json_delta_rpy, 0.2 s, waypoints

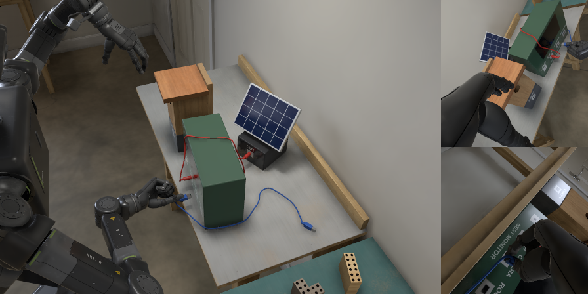R 414 -24 43, 95 -29 -11, 26 94 -21, 0, tips 5 45 121, 23 48 124, 7 46 63, -10 43 56, -22 42 51. L 330 294 330, -6 8 -99, -86 51 9, 96, tips 15 12 123, 21 -106 124, 4 -106 125, -13 -107 122, -28 -104 102. Base. Camera 308 -812 1049, 20 68 -71, 96 -28 0

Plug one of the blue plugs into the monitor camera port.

{"right": {"position": {"x": 5.3, "y": 0.5, "z": 0.2}, "rotation": {"roll": 0.1, "pitch": 0.1, "yaw": 0.1}, "thumb": {"thumb_x": 12.2, "thumb_y": 9.8, "thumb_z": -3.7}, "index": {"index_x": -3.6, "index_y": -12.7, "index_z": -6.3}, "middle": {"middle_x": 0.0, "middle_y": -0.8, "middle_z": 0.4}, "ring": {"ring_x": -0.5, "ring_y": -0.5, "ring_z": 0.6}, "little": {"little_x": 0.4, "little_y": 0.0, "little_z": -0.1}}, "left": {"position": {"x": -0.1, "y": -0.2, "z": 0.1}}, "base": {"forward": -0.1, "left": 0.2, "turn_left": 0.0}}
